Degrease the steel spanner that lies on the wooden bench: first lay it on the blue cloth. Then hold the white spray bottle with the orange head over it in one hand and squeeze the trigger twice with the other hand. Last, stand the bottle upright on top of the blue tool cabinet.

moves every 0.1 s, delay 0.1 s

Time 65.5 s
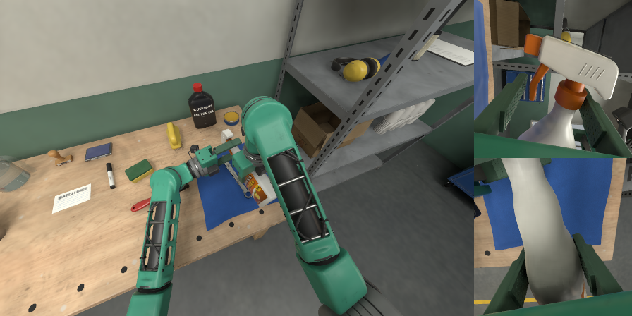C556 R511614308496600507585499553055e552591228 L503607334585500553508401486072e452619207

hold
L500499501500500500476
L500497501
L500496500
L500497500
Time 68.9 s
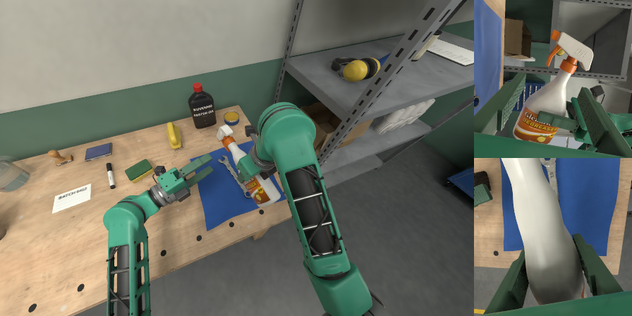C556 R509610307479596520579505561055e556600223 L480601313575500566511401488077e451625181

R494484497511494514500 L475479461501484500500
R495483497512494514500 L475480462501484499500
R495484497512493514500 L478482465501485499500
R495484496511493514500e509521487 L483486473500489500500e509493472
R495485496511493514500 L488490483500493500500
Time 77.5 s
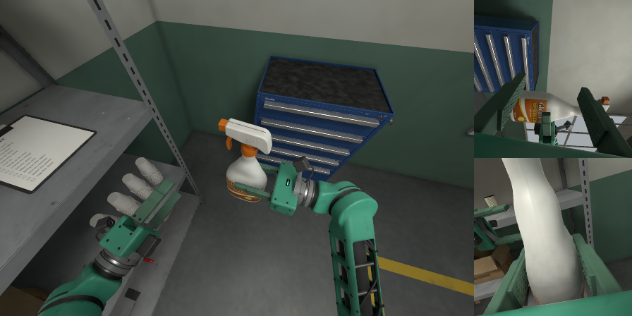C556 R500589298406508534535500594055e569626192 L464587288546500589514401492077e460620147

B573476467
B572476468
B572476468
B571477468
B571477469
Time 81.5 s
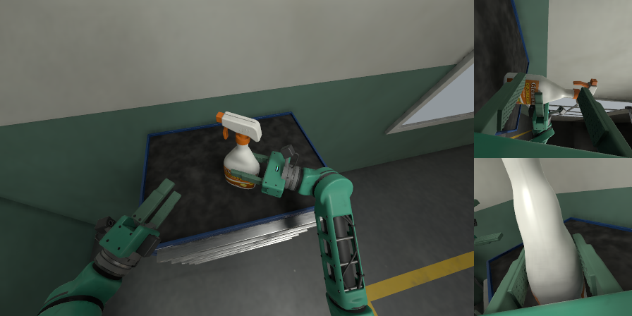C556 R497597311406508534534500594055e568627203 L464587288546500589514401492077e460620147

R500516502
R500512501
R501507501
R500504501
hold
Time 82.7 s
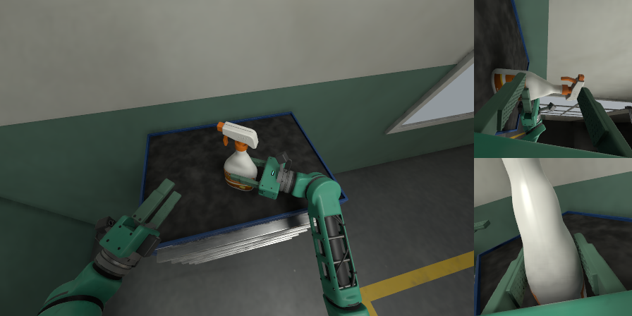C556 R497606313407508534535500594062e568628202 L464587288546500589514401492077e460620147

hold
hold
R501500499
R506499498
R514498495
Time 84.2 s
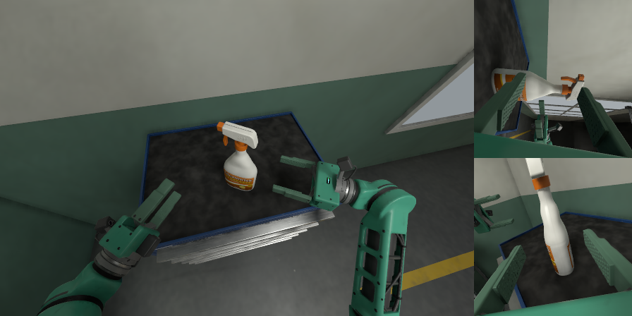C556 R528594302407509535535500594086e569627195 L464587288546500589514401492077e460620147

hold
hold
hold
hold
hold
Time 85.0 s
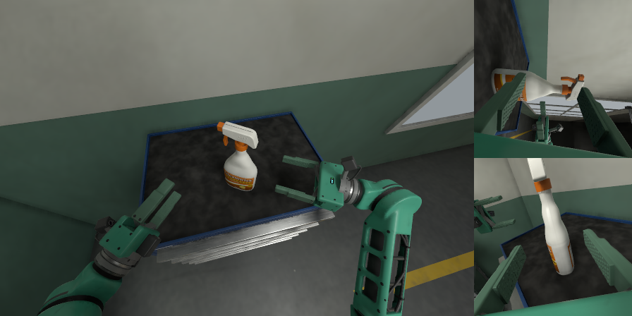C556 R528594301407509534535500594086e569627195 L464587288546500589514401492077e460620147

done
